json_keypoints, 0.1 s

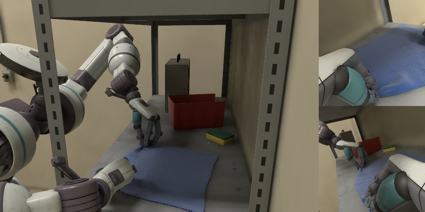R 489 -237 22, -46 66 -59, 70 68 22, 8, tips 23 46 154, 30 62 155, 7 87 154. L 537 19 23, 1 -21 -98, -95 29 -7, 2, tips 22 -45 154, 30 -66 156, 6 -70 153. Camera 752 -858 431, -17 94 -28, 98 18 -1
{"right": {"points": [544.5, -316.4, 92.3, 479.4, -246.3, 18.5, 499.0, -227.3, 24.6], "thumb": [22.5, 46.1, 153.8], "index": [29.8, 62.4, 154.8], "middle": [7.4, 86.6, 153.5]}, "left": {"points": [535.6, 44.4, 140.6, 526.2, 22.6, 22.5, 547.5, 16.1, 24.1], "thumb": [21.6, -45.1, 154.3], "index": [29.9, -65.8, 155.9], "middle": [6.2, -69.8, 153.5]}}

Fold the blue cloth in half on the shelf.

{"right": {"points": [547.5, -315.2, 85.7, 484.4, -243.3, 12.5, 498.5, -229.6, 16.6], "thumb": [21.5, 52.1, 152.8], "index": [29.6, 61.2, 154.7], "middle": [4.9, 88.5, 155.0]}, "left": {"points": [538.0, 44.4, 136.4, 529.0, 22.1, 18.4, 548.1, 16.3, 19.7], "thumb": [23.1, -61.5, 148.8], "index": [28.9, -51.8, 150.9], "middle": [6.2, -66.3, 153.0]}}
